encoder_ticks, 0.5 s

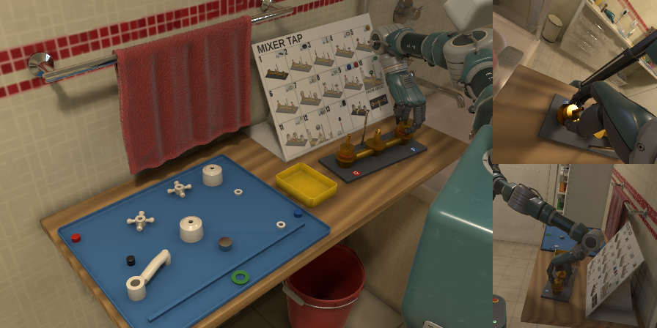R joints 90 68 -115 35 -73 112 -7, 347 -640 67, 0 0 -100, -87 50 0, 28, tips 15 25 124, 24 68 125, 6 67 126, -10 43 56, -22 41 51. Torso joints 635. Base. Camera 49 486 698, 48 -67 -57, -81 -58 1
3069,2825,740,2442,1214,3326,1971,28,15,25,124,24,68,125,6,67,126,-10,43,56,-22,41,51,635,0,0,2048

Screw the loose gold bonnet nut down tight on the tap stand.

3063,2817,740,2426,1217,3330,1965,37,16,19,124,24,74,126,6,74,126,-11,43,56,-21,41,51,635,0,0,2048
